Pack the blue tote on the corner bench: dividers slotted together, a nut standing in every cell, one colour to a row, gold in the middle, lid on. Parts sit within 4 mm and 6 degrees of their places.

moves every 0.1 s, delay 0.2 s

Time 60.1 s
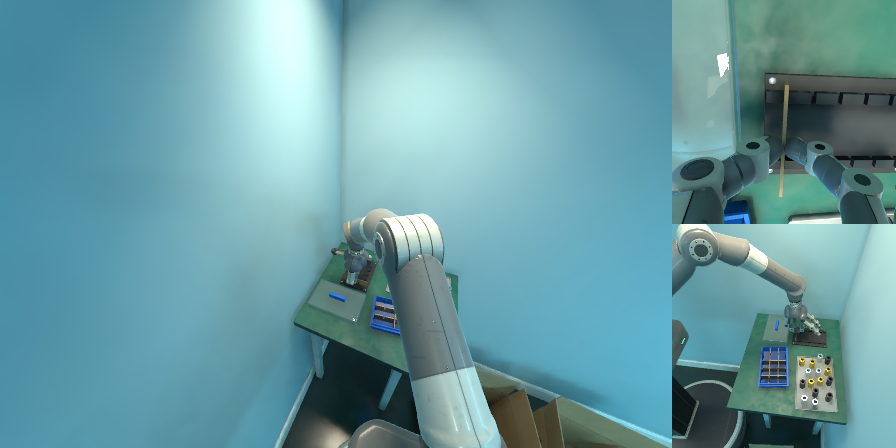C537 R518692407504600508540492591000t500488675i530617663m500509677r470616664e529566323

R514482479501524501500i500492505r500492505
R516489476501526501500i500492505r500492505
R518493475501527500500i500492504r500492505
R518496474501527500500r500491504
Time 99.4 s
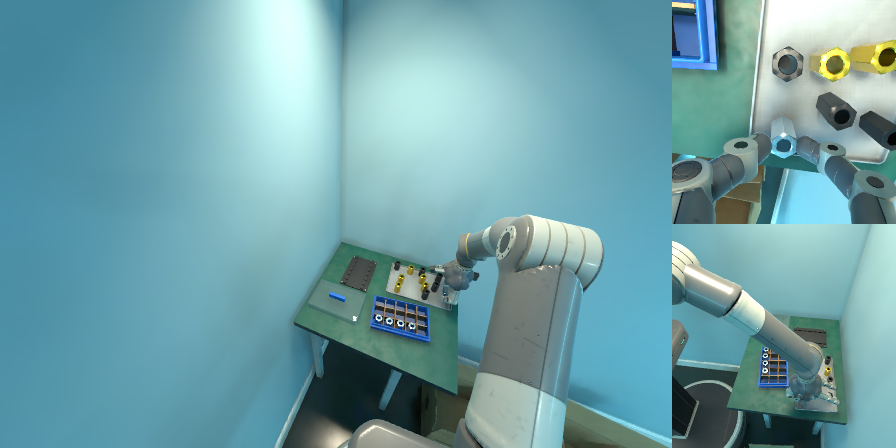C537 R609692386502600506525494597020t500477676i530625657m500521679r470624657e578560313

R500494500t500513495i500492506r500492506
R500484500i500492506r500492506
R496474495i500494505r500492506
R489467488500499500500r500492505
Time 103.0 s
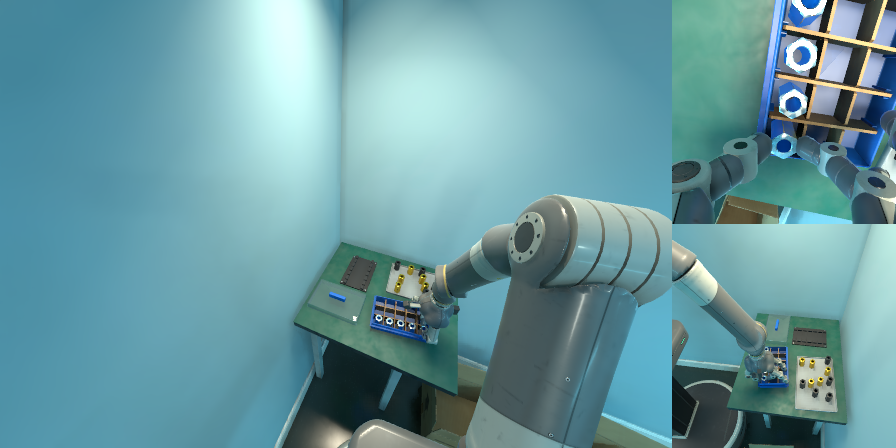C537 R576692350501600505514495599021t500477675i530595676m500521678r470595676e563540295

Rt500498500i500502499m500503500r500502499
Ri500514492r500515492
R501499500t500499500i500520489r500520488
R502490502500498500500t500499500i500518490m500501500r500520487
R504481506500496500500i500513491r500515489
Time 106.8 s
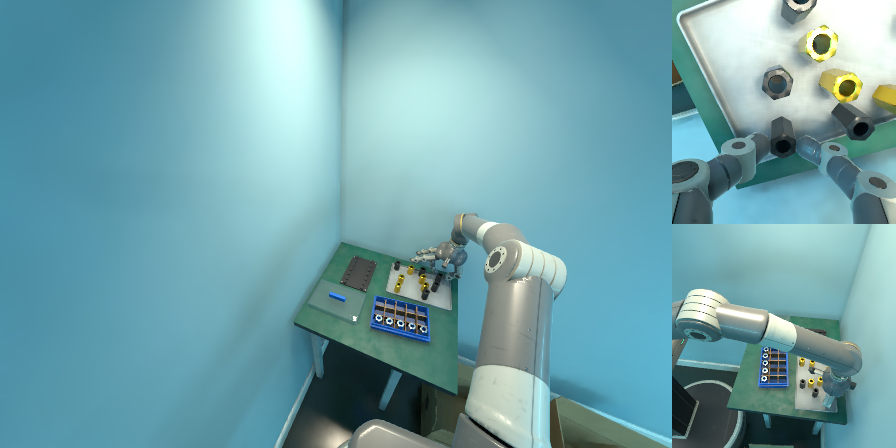C537 R614692412496600504426494567022t500475676i530625657m500521678r470625657e589584323

Rt500509497i500494505m500486494r500494505
Rt500514495i500493506m500481491r500493506
R500498500i500493506r500492506
R500489500t500514495i500492506m500481492r500492506
R498478500i500492506r500492506
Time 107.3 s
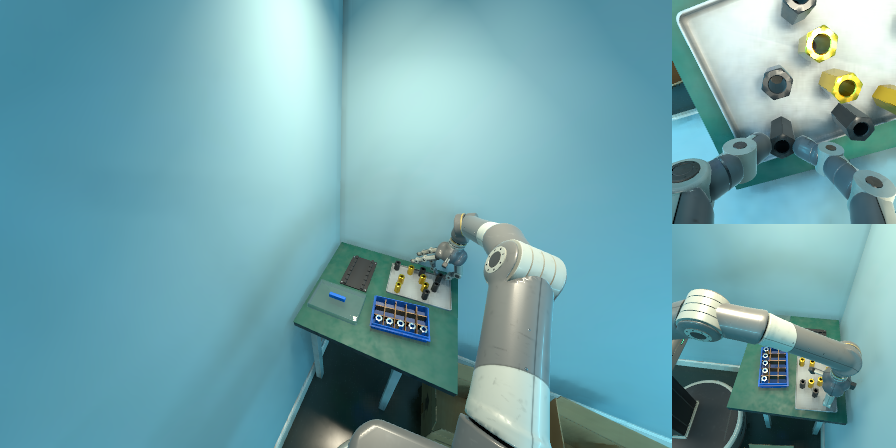C537 R614692412496600504426495567018t500476676i530620661m500518678r470620661e588584323

R489470495t500514495i500492506r500492505
R478469490500499500500i500492505r500492505
R463474484i500495503r500492505
R451483479500499500500r500492505
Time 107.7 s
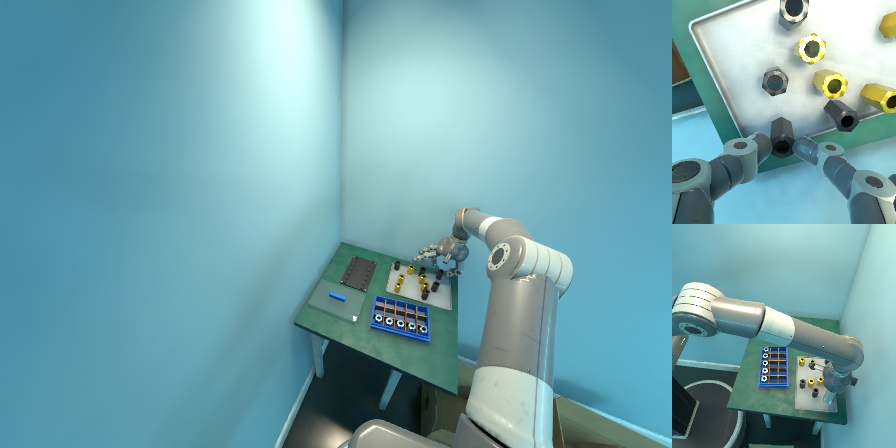C537 R612684411496600504426494567018t500477676i530611668m500518678r470610668e587578321

R444489477500498500500i500496502r500492504
R443492477499498500500
R443496475i500495503r500496502e481476486
R444500474499499501500i500495502r500497501e482479486
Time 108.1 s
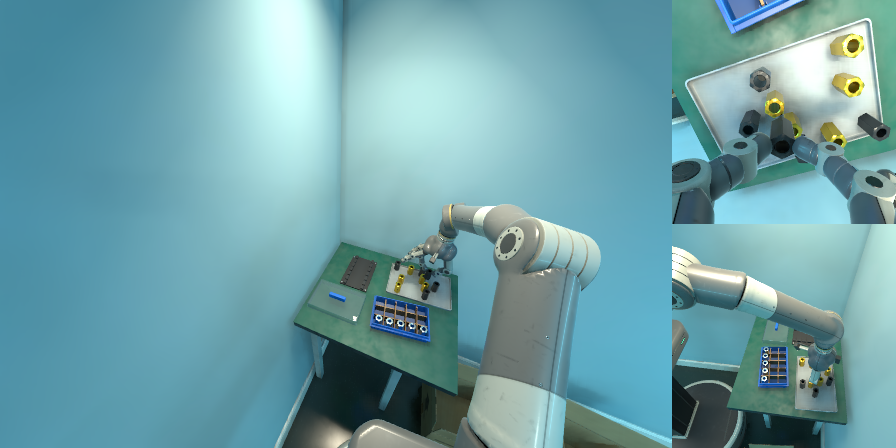C537 R592676403497600505425494565018t500477675i530605672m500518678r470600674e578561314

R446501475500498501500
R448501477500498500500
R454502479499498500500i500496502
R461503482
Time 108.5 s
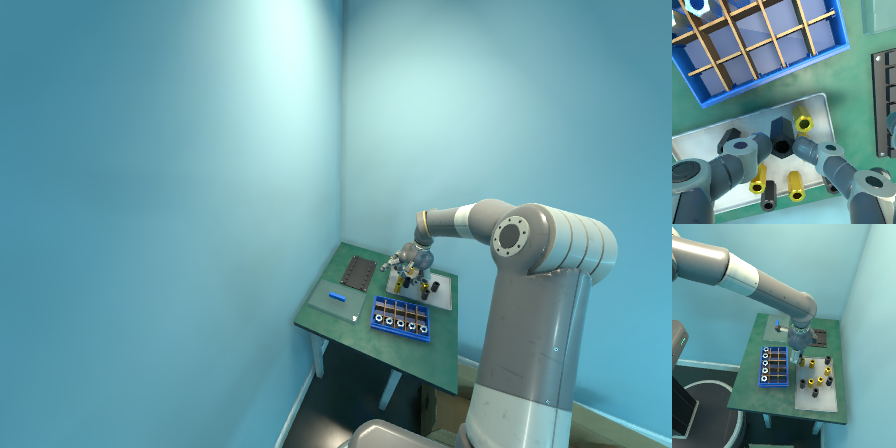C537 R567675391497600505423494564018t500477675i530598675m500518678r470595676e569551307

R469505485
R475506488
R482507492500499501500
R488507495
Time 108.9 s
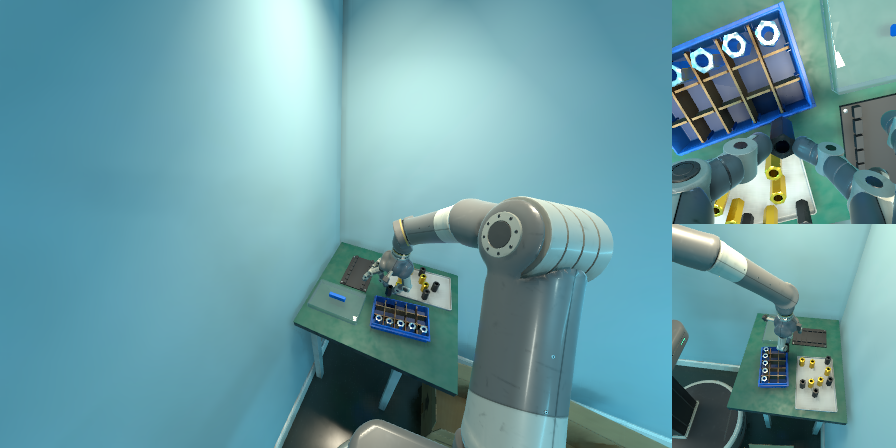C537 R549677383497600505422495563018t500477675i530595676m500518678r470595676e561546304

R494504497
hold
R500499500
hold
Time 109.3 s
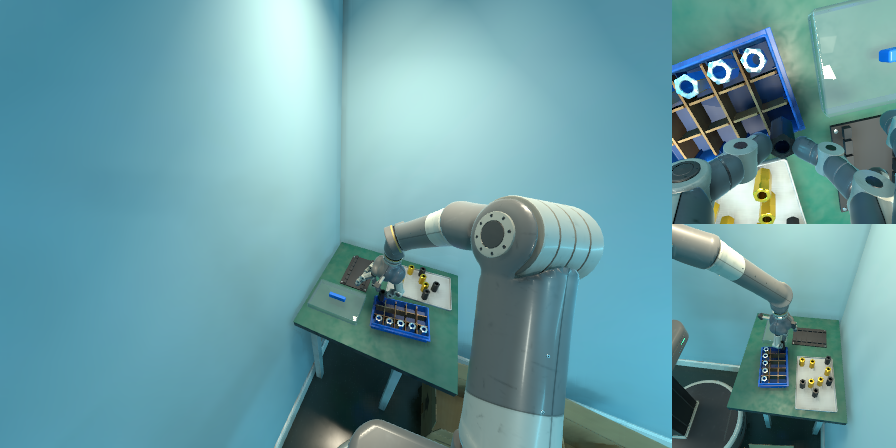C537 R543680381496600505422494562018t500477675i530595677m500518678r470595676e559546305

R500501500
R499508500499500499500
R499516500
R500521500
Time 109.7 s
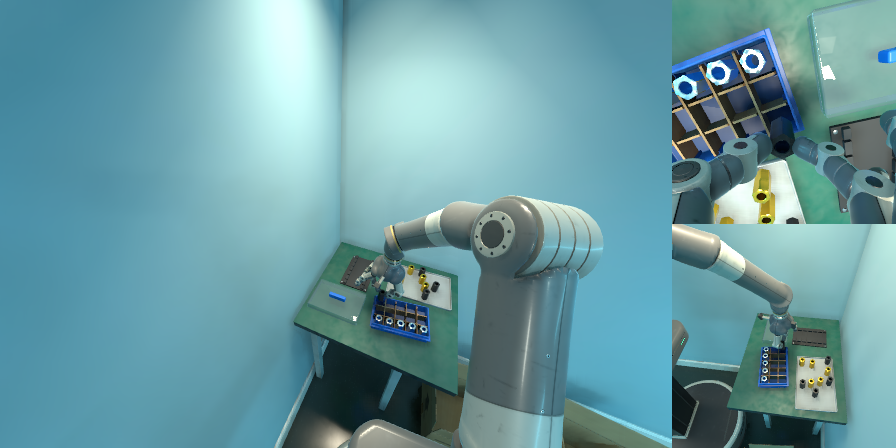C537 R543680381496600504422494562018t500477675i530595677m500518678r470595676e560546305

R501520499
R500516499
R500512500
hold
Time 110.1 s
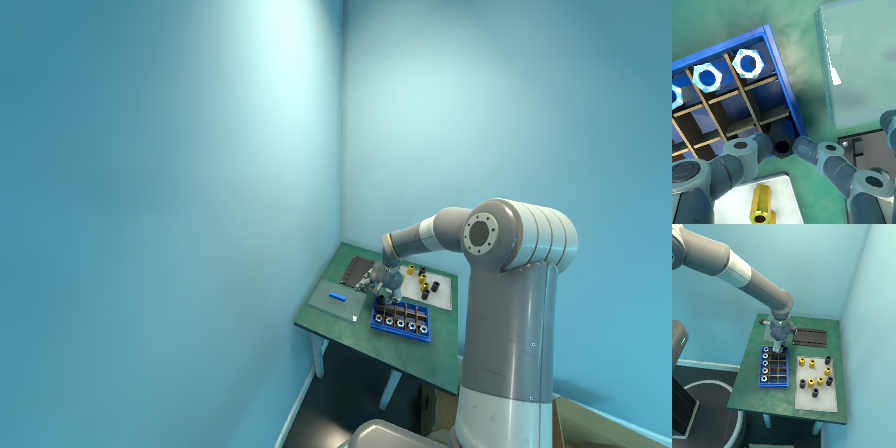C537 R543689380497600503422495562018t500477675i530595677m500518678r470595676e559550310

hold
hold
R500500500
Rt500511496m500486495
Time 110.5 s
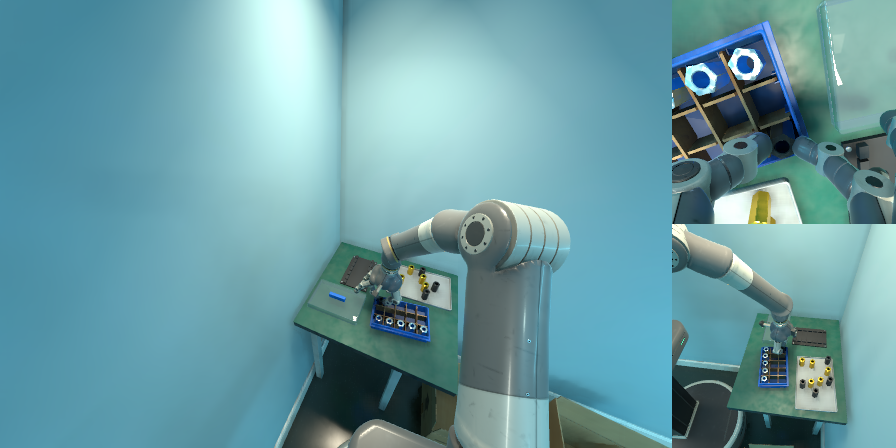C537 R543691381497600504422495562018t500477675i530595677m500518678r470595676e559552311

R500500500t500504499m500495499
Rt500499500m500501500
Rt500498500m500502500
Rt500497500m500503500
Rt500497500m500503500
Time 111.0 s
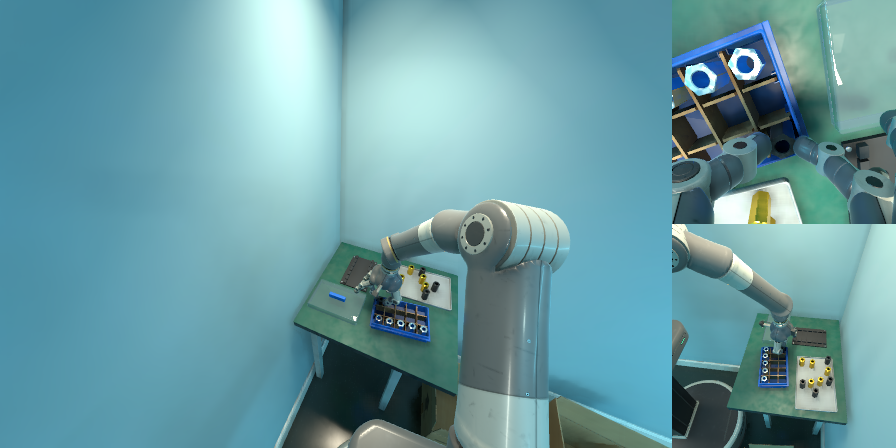C537 R543691381497600504422495562020t500476676i530595677m500519678r470595676e559552311

hold
Rt500499500
hold
Rt500501500
R500499500
R502491504
R506483511i500510495m500502500r500510495
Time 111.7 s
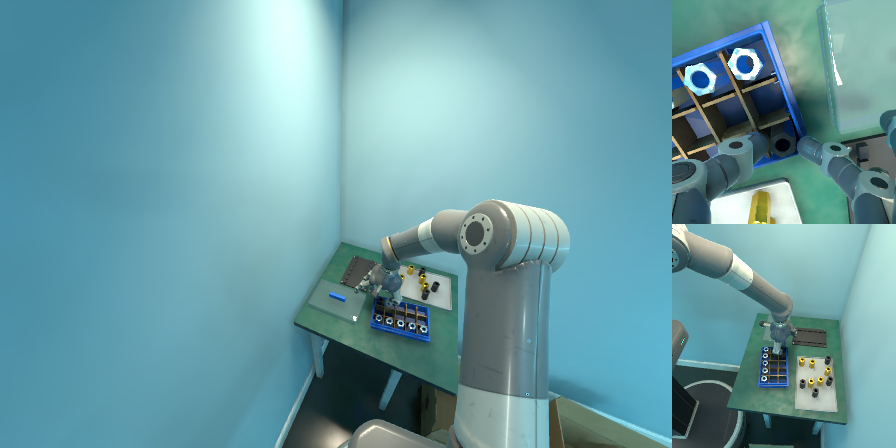C537 R543691381497600504422495562026t500473676i530595677m500523678r470595676e559552311

R514481524t500499500i500517491r500517491
R522484537i500521487m500502500r500517490
R527489547i500518487r500516489
R529493551i500512491m500501500r500513490
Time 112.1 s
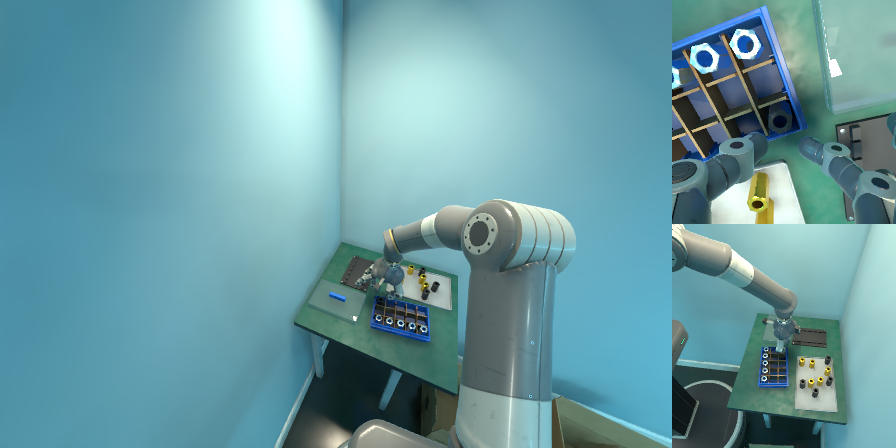C537 R546685386497600504422495562027t500473676i530603672m500524678r470603672e561552311

R529496551500499500500i500508493r500510493
R528499549i500504496r500506495
R525503543501500500500i500502498r500503498
R521505537i500503497
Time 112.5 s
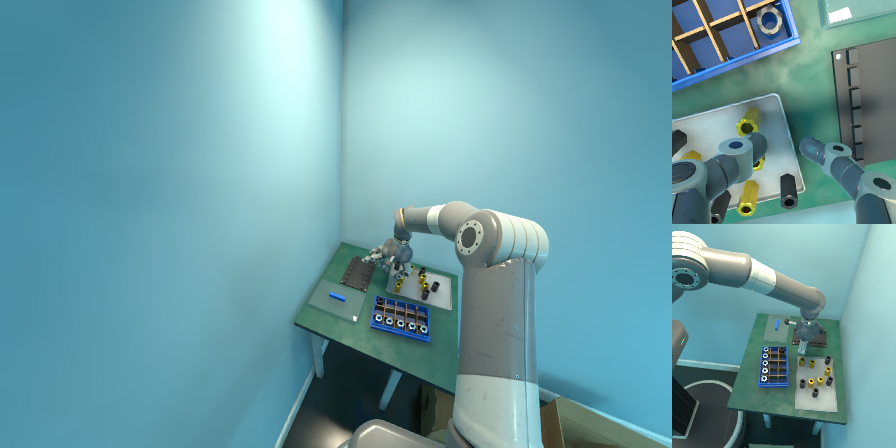C537 R558682408496600503421496561029t500472676i530623659m500525678r470621660e565564321

R517506530i500503497r500504496
R513507525i500505496r500503497
R510509518i500503497
R507509512501499500500r500504497
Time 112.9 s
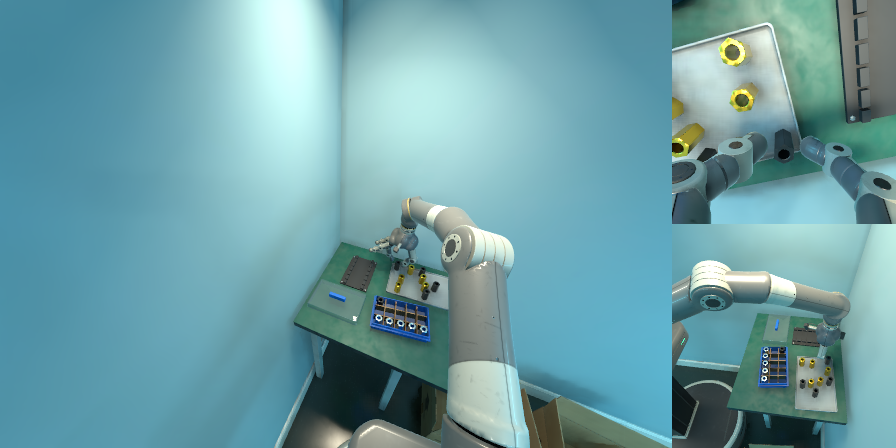C537 R568683424496600503421495561029t500472676i530620661m500525678r470623659e567581331

R504505506i500505496
R501501501501500500500i500505496r500502498
hold
Ri500503497
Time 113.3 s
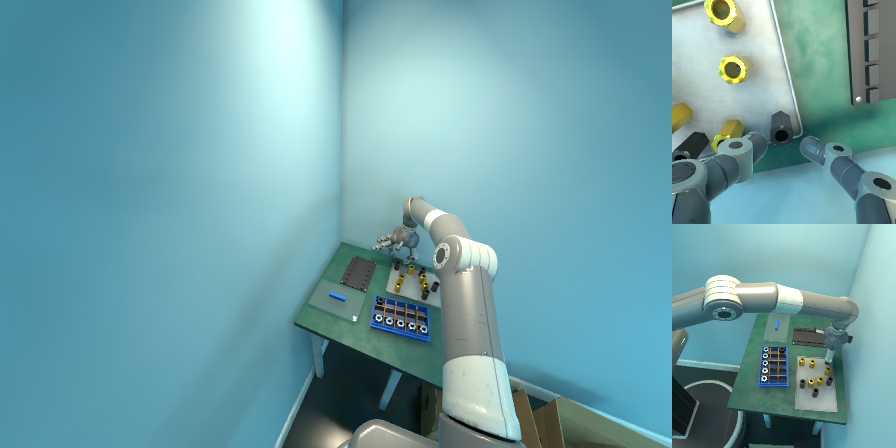C537 R571687430496600503421495561029t500472676i530619662m500525678r470624657e567590334

R500501501
R500507500500502500500
R501512499500504500500
R501513499
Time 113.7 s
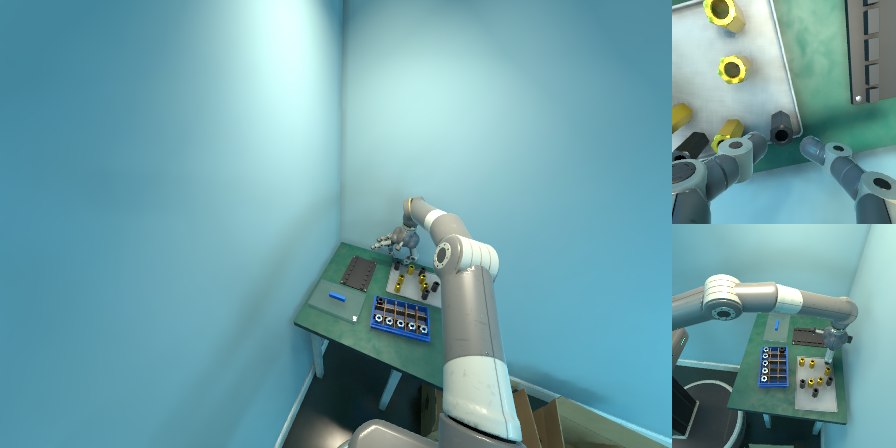C537 R571687430496600504421495561029t500472676i530624658m500525678r470625657e567589334

R500510500
R500506500
hold
hold
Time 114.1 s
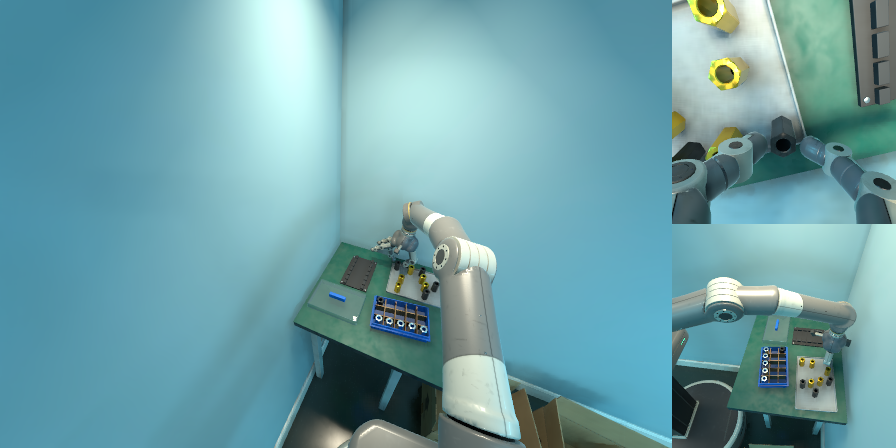C537 R571692430496600504423495564029t500472676i530624657m500525678r470625657e567591335

hold
Rt500505500m500495500
hold
Rt500505500m500495500
Rt500505500m500495500
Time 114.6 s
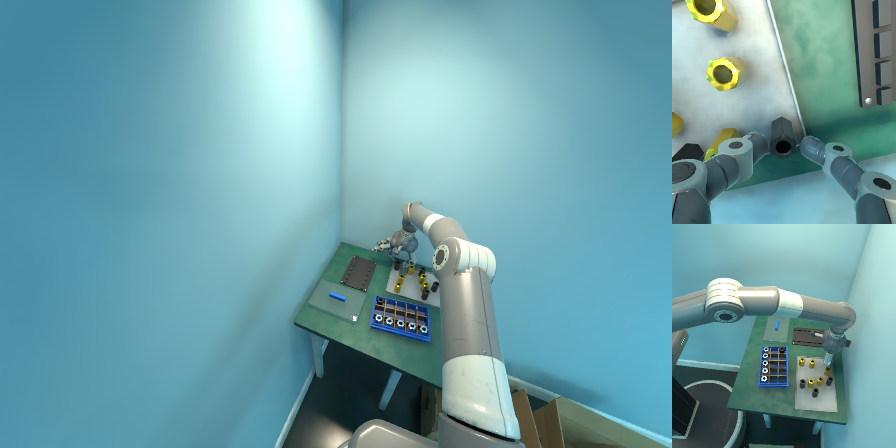C537 R571693430496600504423495564028t500473676i530624657m500524678r470625657e567591335

Rt500502499m500497499
Rt500507498i500496504m500489496r500495504
Rt500511495i500493506m500482492r500493506
Rt500513495i500493506m500480492r500493506
R500494500t500514495i500492506m500480492r500492506
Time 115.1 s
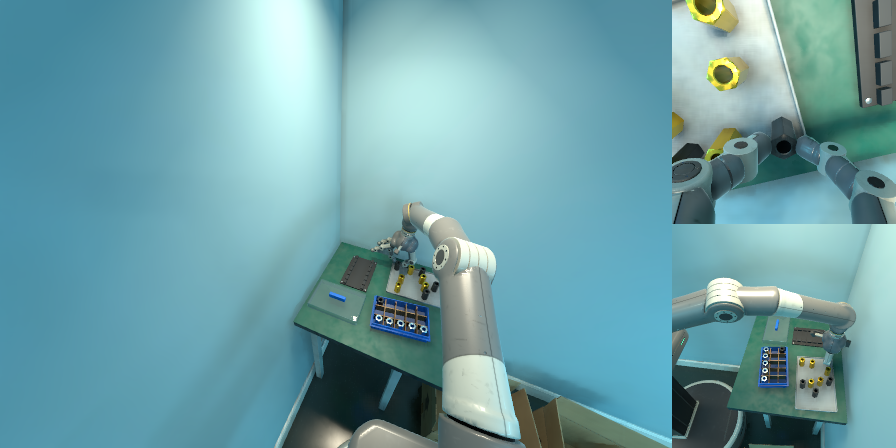C537 R571693430496600504423495564020t500477676i530624657m500520678r470624658e567591335

R500484499i500492506r500492506
R498475495501502500500i500492506r500492506
R496469488500504500500i500492505r500492505
R492470477500507500500i500492505r500492505
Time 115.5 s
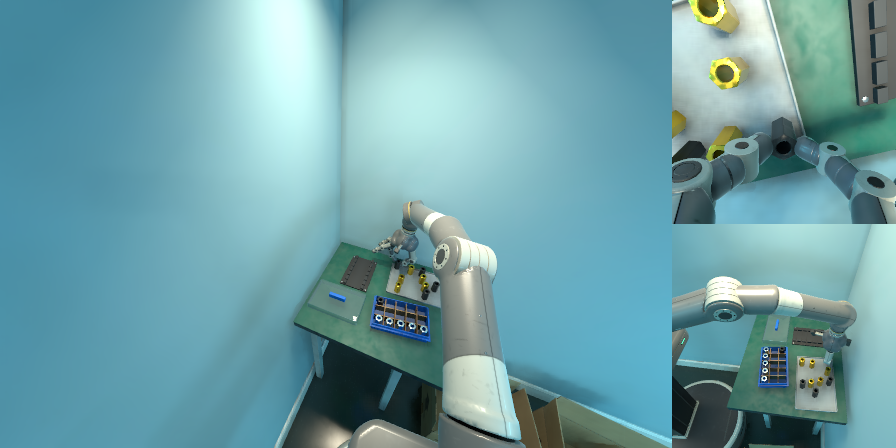C537 R571690430496600504423495564018t500478675i530614665m500519678r470614665e567590334

R487478465500510500500i500493504r500492505
R484485457499512500500i500493504r500492505
R482489451499513500500
R482493449499513500500i500495502r500497501
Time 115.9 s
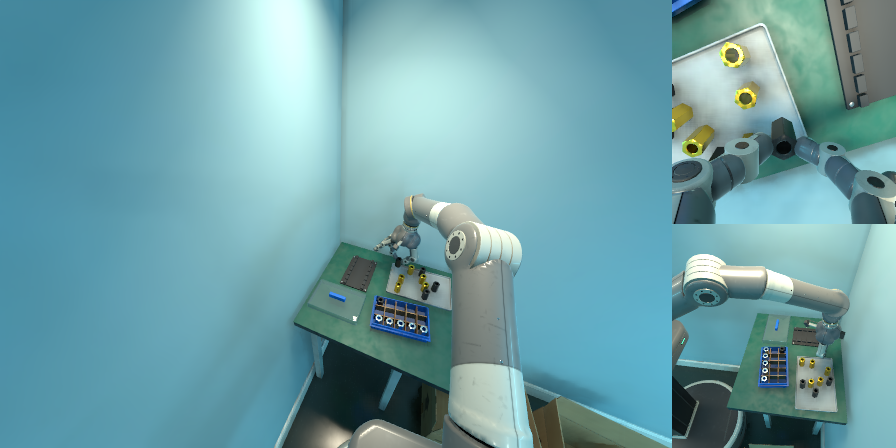C537 R568678420497600505430494571018t500478675i530605672m500519678r470605672e567572326

R483497450499513500500
R485500454499512501500i500497501r500499500
R486503460499510501500i500496501r500497501
R488504466499509500500
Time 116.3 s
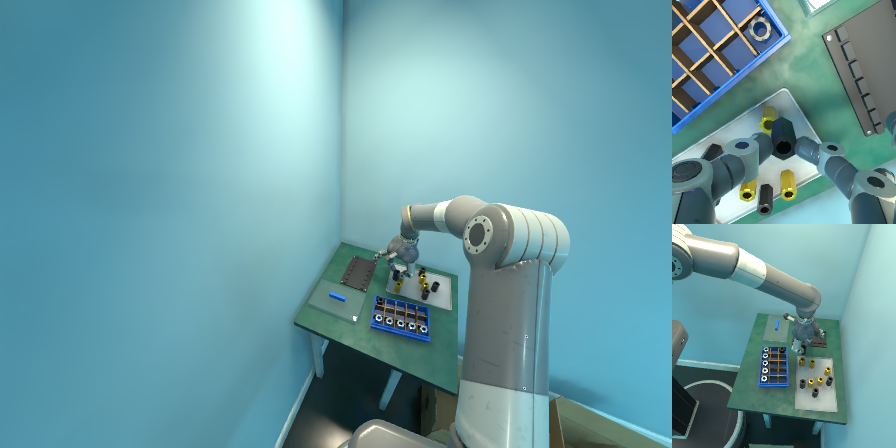C537 R560675398498600506446494584018t500478675i530598675m500519678r470599675e562553312

R490505473499507500500i500498501r500497501
R492507479499506500500
R495507485499505500500
R496506490
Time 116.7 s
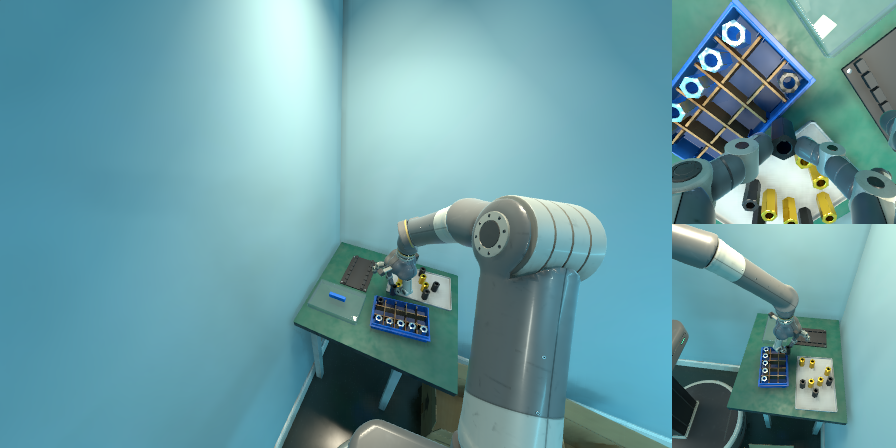C537 R554677383499600506458494591018t500478675i530594676m500519678r470596676e559545303

R498503495
R500501499
hold
hold
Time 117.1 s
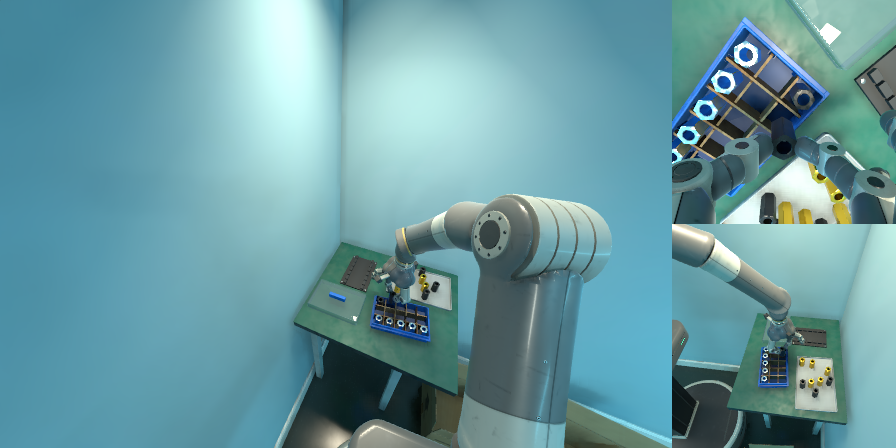C537 R552680378499600506463494593018t500478675i530594676m500519678r470595676e557544302

R500508499500501501500
R500517499501501501500
R500521499
R499520499
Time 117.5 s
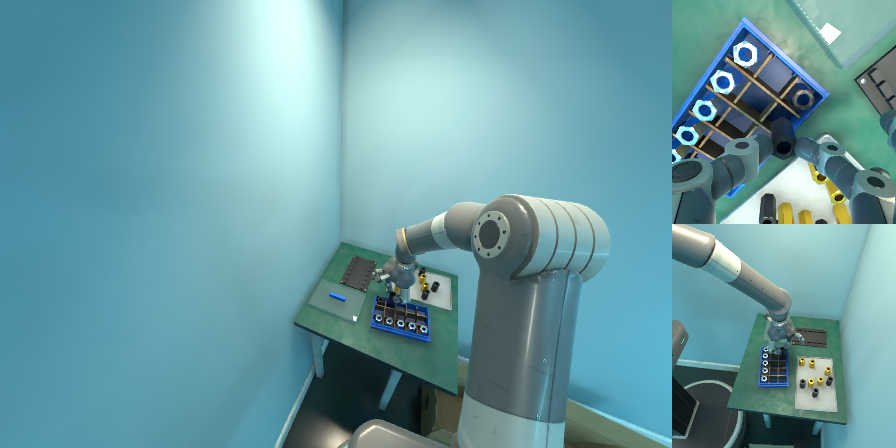C537 R552681378498600506463494593018t500478675i530594676m500519678r470595676e558545303

R500516499
R501511499
R501505499
R500501500
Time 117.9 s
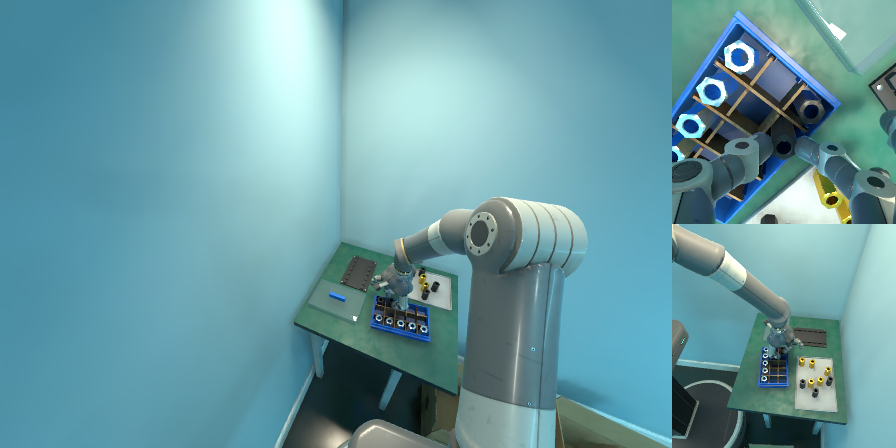C537 R552690377498600506463494593018t500478675i530594676m500519678r470595676e559548307

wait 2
Rt500510497m500485495
Rt500503499m500495498
Rt500499500m500501500
Rt500498500m500502500
Rt500497500m500503500
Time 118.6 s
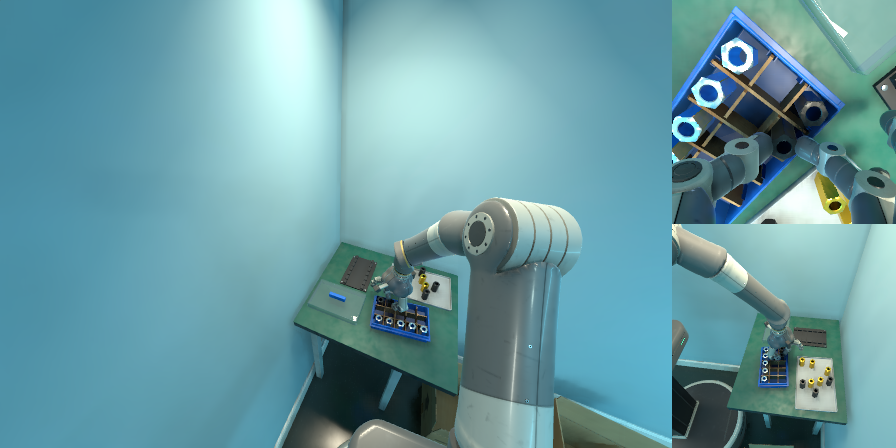C537 R552691377498600506463494593019t500478676i530594676m500520678r470595676e559549308

Rt500497500
hold
Rt500498500i500514493m500502500r500513493
Ri500517491r500517491
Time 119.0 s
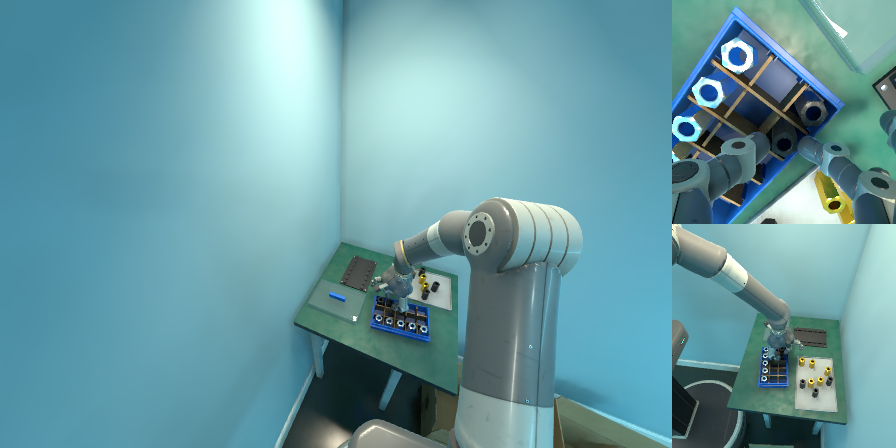C537 R552691377498600506463493593025t500474676i530594676m500524678r470595676e559549308

Rt500499500i500517490r500517490
R501499500t500499500i500516489r500515490
R505491502500499500500i500514490r500513490
R512483505500498500500i500510492r500510492
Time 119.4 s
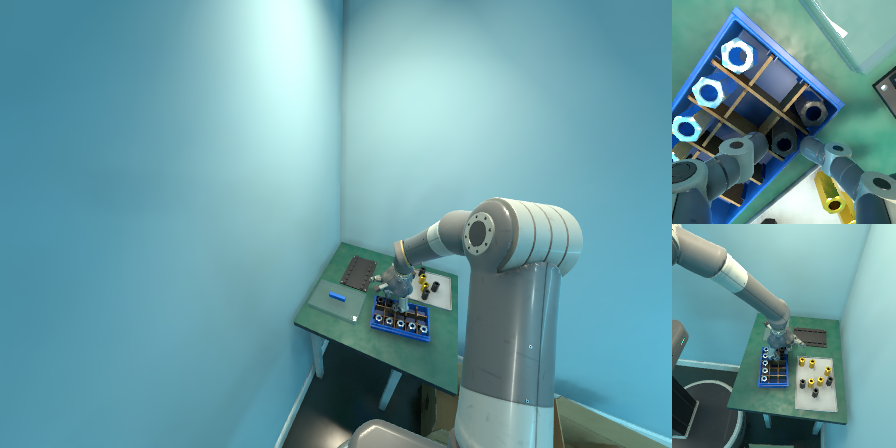C537 R552691377498600506463493593028t500473676i530612667m500525678r470612667e559549308

R525481510500496500500
R538484515500494500500
R549488520500493500500i500502498
R555492522499492500500r500501499
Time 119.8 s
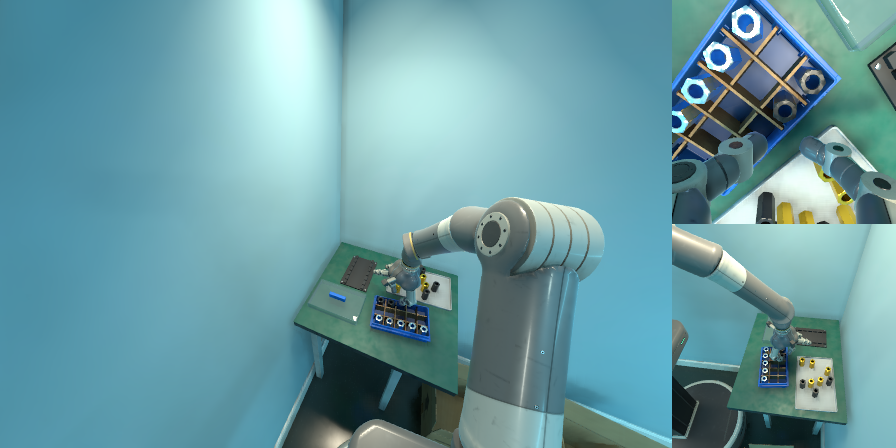C537 R561684381498600507459493591029t500472676i530623659m500525678r470624658e562547306

R555496523499492500500i500502498
R552498523500493500500i500503497
R546501520500493500500
R540504517500494500500
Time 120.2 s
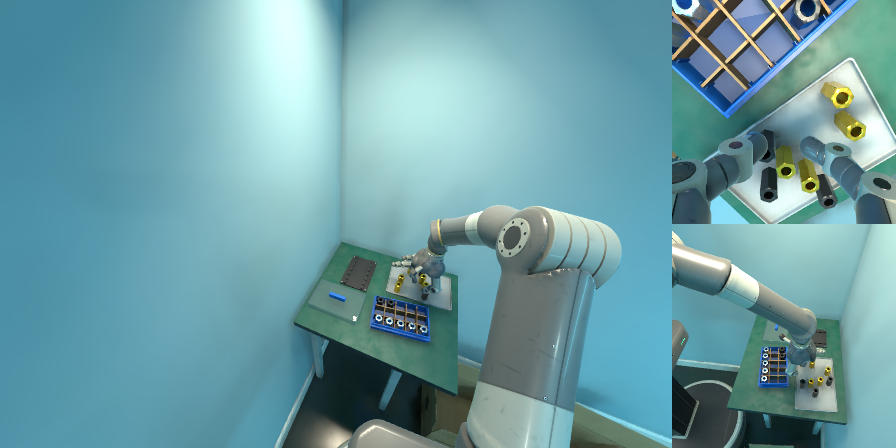C537 R584681391497600505448494585029t500472676i530622659m500525678r470624657e573553308

R533507514501496499500
R526509510501496499500
R517509507
R511508505500498500500
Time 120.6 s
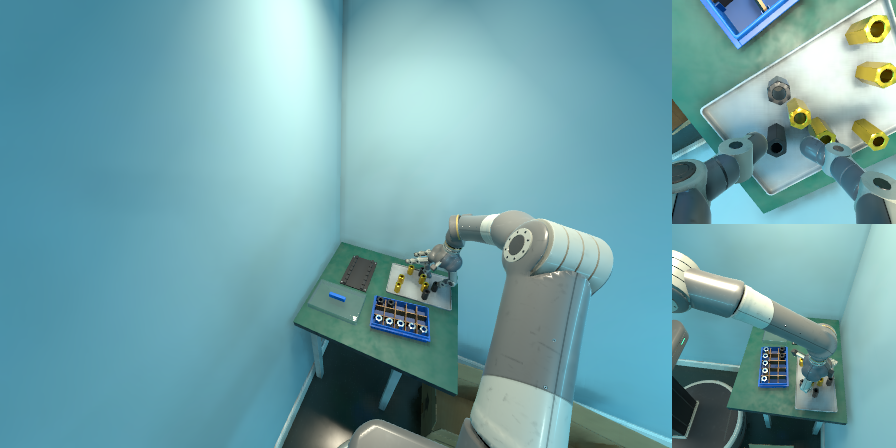C537 R601683398497600505441494581029t500472676i530622659m500525678r470625657e582563313

R506505502
hold
hold
hold
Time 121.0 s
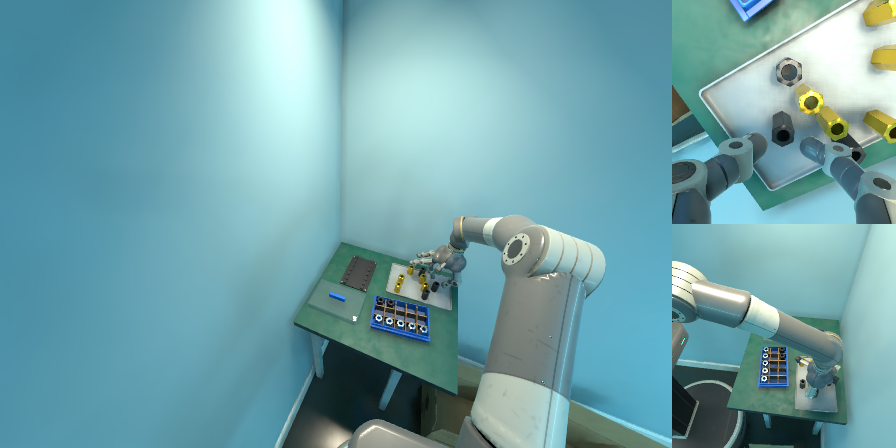C537 R605686399496600504439494579029t500472676i530622659m500525678r470625657e586568315

R500507501500502499500
R500514501500503499500
R500514501
R500510500
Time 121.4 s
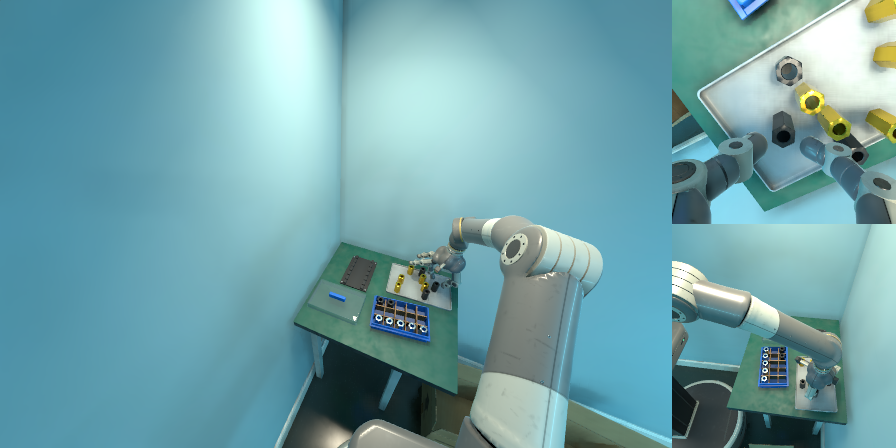C537 R606688400497600505440495580029t500472676i530622659m500525678r470625657e585568316

R500505499
hold
R500500500
hold
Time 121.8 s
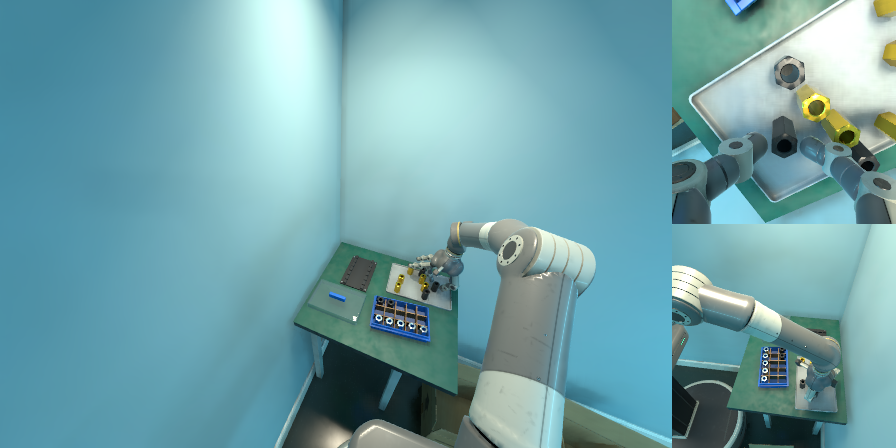C537 R606692400497600505441495580029t500472676i530622659m500525678r470625657e586570317

Rt500504500i500502498m500496500
Rt500505500m500495500
Rt500505500m500495500
Rt500505500m500495500
Rt500501500m500499500
Rt500505498i500502498m500492497r500498502
